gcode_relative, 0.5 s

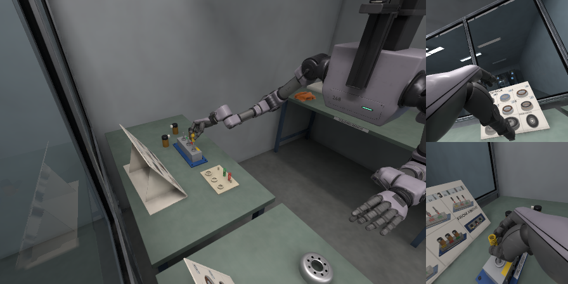R 518 -557 157, 65 22 -73, 34 -94 3, 9, tips 15 31 125, 21 56 126, 5 55 125, -12 43 56, -28 40 51. L 411 263 280, 78 -24 -58, -62 -22 -75, 96, tips 15 12 123, 26 -105 124, 5 -106 125, -16 -106 122, -40 -102 103. Base. Camera 960 384 786, -44 -72 -54, -85 52 0

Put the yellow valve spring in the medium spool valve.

T1 G91 G1 X0.1 Y-2.9 Z-8.5 A1.1 B0.4 C-0.5 S0.0
